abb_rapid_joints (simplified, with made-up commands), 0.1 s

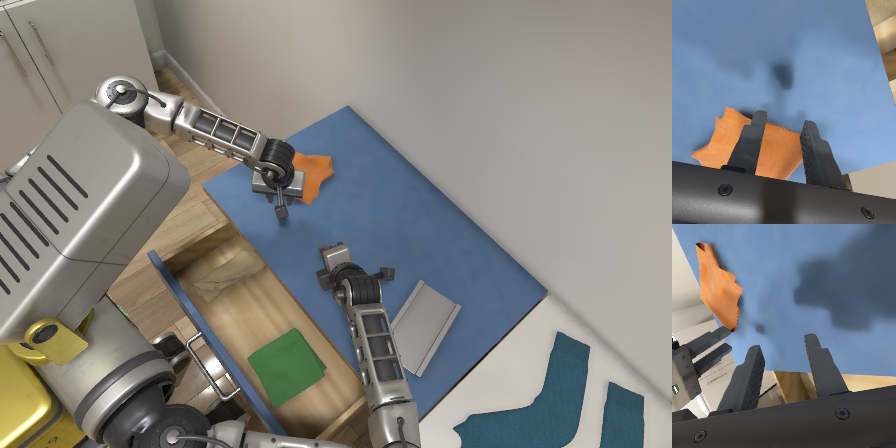R joints 78 57 -89 110 -91 40 73, 481 -113 901, 34 61 -72, -25 -67 -69, 39. L joints 96 17 -107 79 -94 77 -79, 532 83 873, 17 12 -98, -61 79 -1, 33. Torso joints 368. Base. Camera 96 -361 1789, 45 28 -85, 67 -73 11
T_ROB_R: MoveAbsJ [77.7,56.6,-88.7,109.9,-91.4,40.2,72.5], v10, fine, tool0;
T_ROB_R: g_MoveTo 39.2;
T_ROB_L: MoveAbsJ [95.6,17.1,-107.3,79.0,-93.8,77.0,-79.2], v10, fine, tool0;
T_ROB_L: g_MoveTo 33.2;
Set_torso [368.5];
Set_base [0.0,0.0,0.0];

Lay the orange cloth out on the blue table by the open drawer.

T_ROB_R: MoveAbsJ [72.7,58.0,-86.7,108.3,-86.5,31.8,66.5], v200, fine, tool0;
T_ROB_L: MoveAbsJ [93.2,12.0,-107.0,64.8,-93.0,77.2,-83.1], v600, fine, tool0;
Set_base [0.1,0.0,0.0];
